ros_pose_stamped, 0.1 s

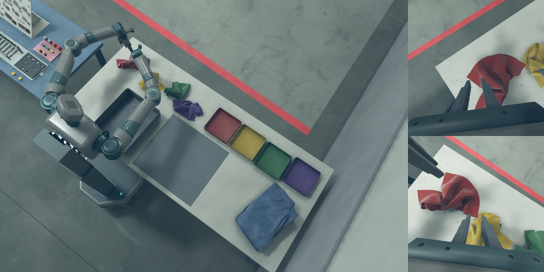R 744 120 903, 24 11 -97, 42 -91 0, 32. L 808 313 892, 15 -8 -98, -42 -91 1, 32. Base. Camera -104 -927 2976, 30 16 -94, 59 -81 5
right_pose: {position: {x: 0.7438, y: 0.1197, z: 0.9030}, orientation: {x: -0.968, y: -0.215, z: -0.128, w: 0.028}}
right_gripper: {position: 0.0322}
left_pose: {position: {x: 0.8082, y: 0.3132, z: 0.8921}, orientation: {x: 0.973, y: -0.215, z: 0.084, w: 0.022}}
left_gripper: {position: 0.0316}
base: {forward: 0.0000, left: 0.0000, turn_left: 0.000}

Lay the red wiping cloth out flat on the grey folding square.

right_pose: {position: {x: 0.7439, y: 0.1198, z: 0.9025}, orientation: {x: -0.968, y: -0.215, z: -0.128, w: 0.029}}
left_pose: {position: {x: 0.8193, y: 0.3162, z: 0.8575}, orientation: {x: 0.974, y: -0.211, z: 0.085, w: 0.022}}
